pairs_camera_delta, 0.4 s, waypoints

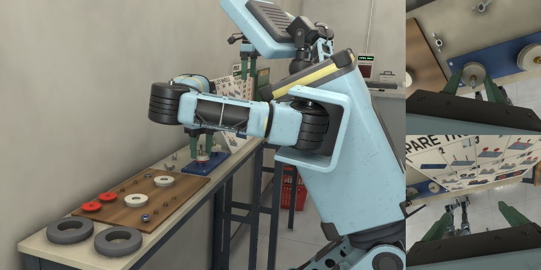R 179 -234 1522, -2 97 24, 38 -21 90, 110. L -6 61 1298, -3 97 24, 79 -13 60, 51. Base. Camera 421, 2 -97 -24

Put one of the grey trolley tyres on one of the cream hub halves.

L: position x=+0 y=+1 z=+0 rotation rx=+0.1 ry=+0.0 rz=+0.0 grip=+11 | base forward=+0 left=+0 turn_left=+0.0
